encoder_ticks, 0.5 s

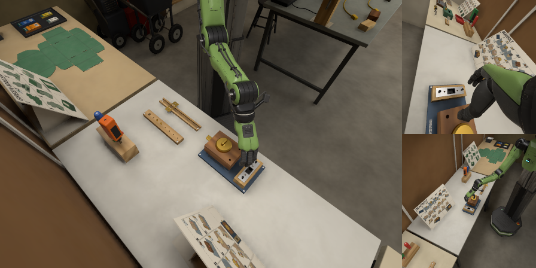R joints 30 5 66 -63 7, 645 -214 157, -6 0 -100, 99 -15 -6, 73, tips 15 4 124, 21 90 125, 4 93 125, -12 93 122. Torso joints 938. Base. Camera 923 -481 806, -51 18 -84, 32 95 1
2394,2107,2800,1326,2127,73,15,4,124,21,90,125,4,93,125,-12,93,122,938,0,0,2048

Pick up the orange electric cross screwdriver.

2367,2215,2912,1167,2191,71,15,4,124,21,90,125,4,91,125,-12,91,122,938,0,0,2048
